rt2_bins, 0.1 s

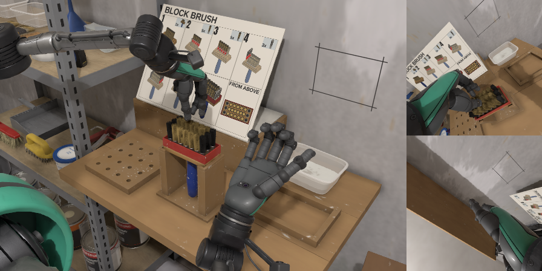R 456 -311 355, 0 0 100, 100 0 0, 0, tips 65 96 79, 23 80 105, 4 84 111, -13 79 106, -32 69 91. L 578 -47 257, 0 0 -100, -100 -1 0, 17, tips 15 -32 127, 26 -68 129, 6 -60 128, -10 -36 66, -20 -38 56. Base. Camera -27 -575 692, 66 54 -53, 63 -78 -1

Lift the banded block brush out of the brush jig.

0 128 128 128 128 128 128 255 128 128 128 128 128 128 128 128 128 128 128 128 128 128 128 128 128 128 128 128 128 6 130 128 128 129 126 128 127 123 127 128 106 131 124 101 136 128 128 128
